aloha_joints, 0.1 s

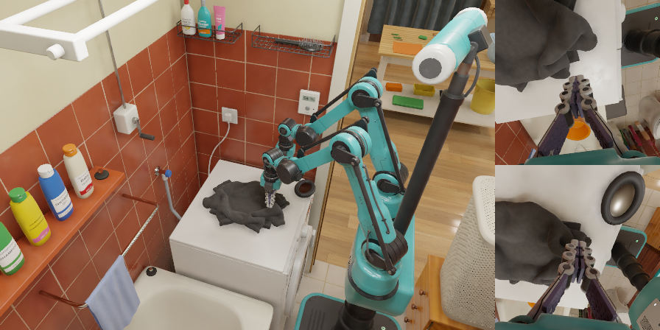R joints 16 28 143 0 90 75, 480 -304 172, 0 0 -100, -100 1 0, 0. L joints -30 34 138 0 90 -60, 481 -84 172, 0 0 -100, -100 0 0, 0. Torso joints 279. Camera 204 1028 1350, 25 -72 -64, -94 -33 1
[-0.526, 0.602, 2.403, 0.001, 1.572, -1.047, 0.00, 0.273, 0.496, 2.494, 0.003, 1.568, 1.304, 0.00, 0.279]

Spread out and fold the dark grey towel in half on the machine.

[-0.526, 0.604, 2.407, 0.001, 1.572, -1.047, 0.00, 0.273, 0.497, 2.497, 0.003, 1.567, 1.304, 0.00, 0.257]
